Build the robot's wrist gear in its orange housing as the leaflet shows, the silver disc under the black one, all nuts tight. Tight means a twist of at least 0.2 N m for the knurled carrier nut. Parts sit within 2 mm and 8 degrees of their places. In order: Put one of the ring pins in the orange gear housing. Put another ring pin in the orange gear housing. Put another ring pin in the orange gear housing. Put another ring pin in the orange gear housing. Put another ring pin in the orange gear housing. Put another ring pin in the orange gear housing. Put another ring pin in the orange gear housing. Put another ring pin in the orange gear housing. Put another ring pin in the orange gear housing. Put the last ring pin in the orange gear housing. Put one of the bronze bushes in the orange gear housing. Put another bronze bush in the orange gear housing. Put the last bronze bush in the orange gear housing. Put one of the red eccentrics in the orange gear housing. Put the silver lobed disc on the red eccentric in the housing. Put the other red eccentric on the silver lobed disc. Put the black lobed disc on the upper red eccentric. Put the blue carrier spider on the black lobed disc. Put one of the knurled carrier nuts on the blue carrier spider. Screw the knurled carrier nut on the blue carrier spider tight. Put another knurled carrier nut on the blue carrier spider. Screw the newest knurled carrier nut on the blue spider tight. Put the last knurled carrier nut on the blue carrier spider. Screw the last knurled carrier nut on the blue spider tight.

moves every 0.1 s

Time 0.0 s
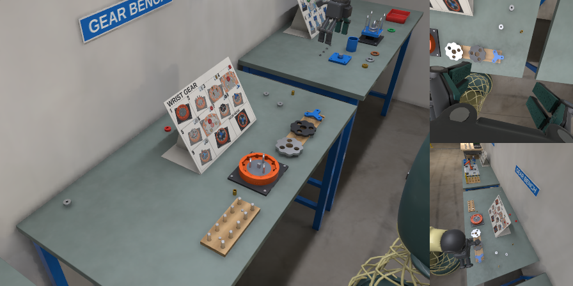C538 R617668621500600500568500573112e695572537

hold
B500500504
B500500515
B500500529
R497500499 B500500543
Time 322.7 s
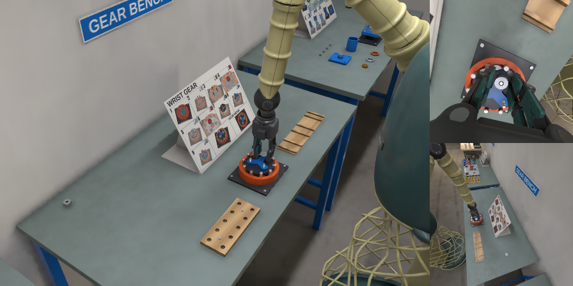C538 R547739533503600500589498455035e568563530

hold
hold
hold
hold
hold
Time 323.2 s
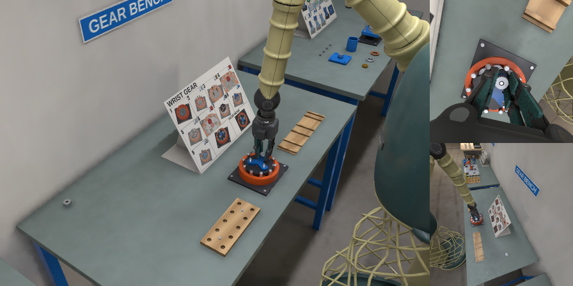C538 R547739533503600500589498455022e567563530

R501499500500500500500
hold
hold
R500499500
hold
hold
hold
R500499500500500500500
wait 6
R500499500500501500500
R500499500500505500500
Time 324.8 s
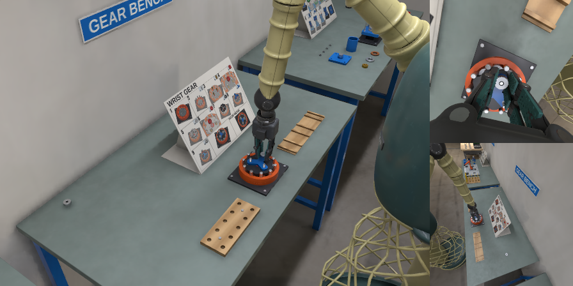C538 R547739533502600500589498454022e568563530

R500499500500509500500
R500499500500511500500
R500499500500511500500
R500500500500499500500
hold
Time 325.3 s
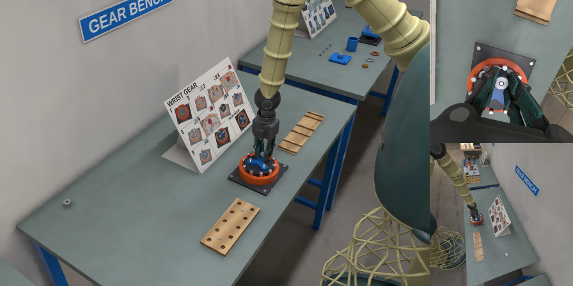C538 R547739533502600500584498445022e568563530

hold
hold
hold
R500500500500500500515
R500500500500500500512
hold
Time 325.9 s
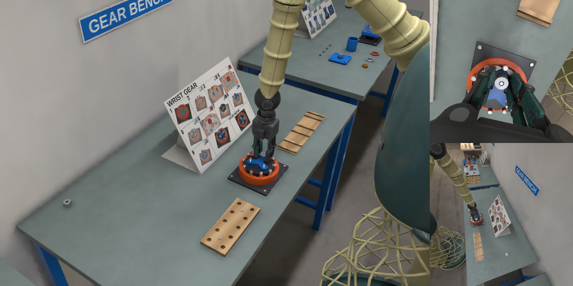C538 R547739533502600500584498446034e568563530

hold
hold
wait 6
R500494500
R500486501
R502476507500497500500
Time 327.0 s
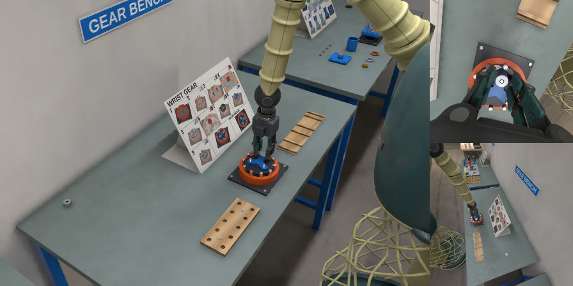C538 R547735533502600500585498447034e570561530

R505471515500495500500
R506479528500491500500
R508491540500487500504
R508499545500486500500
R509501545500486500500
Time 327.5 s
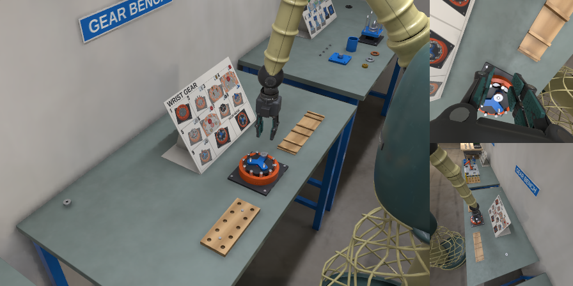C538 R551728552502600500594498466038e580554545

R509500545500486500500e512502541
R509500544501486500500
R509501544501486500500e515503538
R509501544501486500500
R510500544501486500503
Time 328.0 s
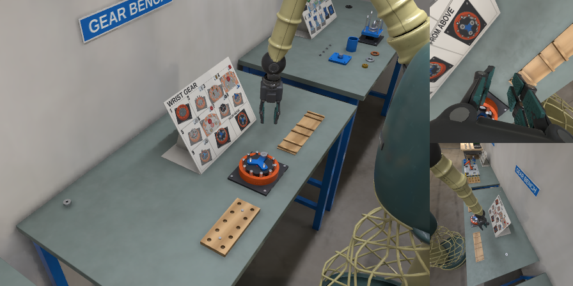C538 R556728577501600500600499492038e589555568

R510500545501485500500
R509500544500485500497
R508500544500486500500
R508500545501486500500e528508538
R509500545501486501500
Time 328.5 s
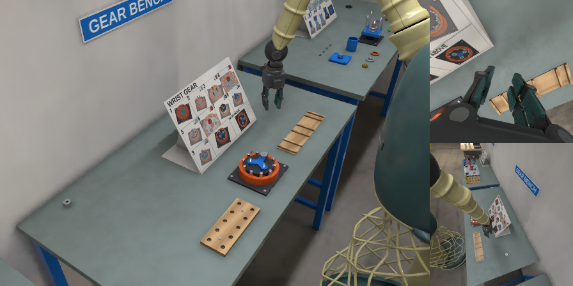C538 R561728601501600500598499520038e603558590

R509500545501486501500
R509501544500486500500
R505502545500486500500
R503503546501487500505
R501504546501487500500
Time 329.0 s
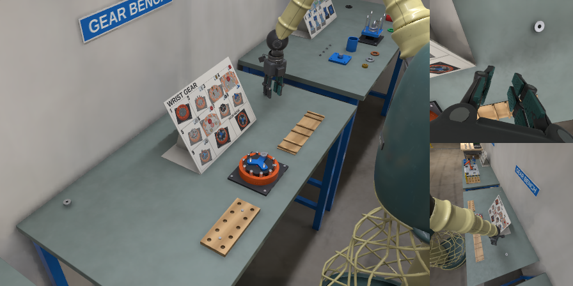C538 R565730626500600500590500545043e621566609

R498504544501487500500e524522530
R497504544501487500500
R498505545501487500500
R498506545501487500500e521526525
R498507544501487500500
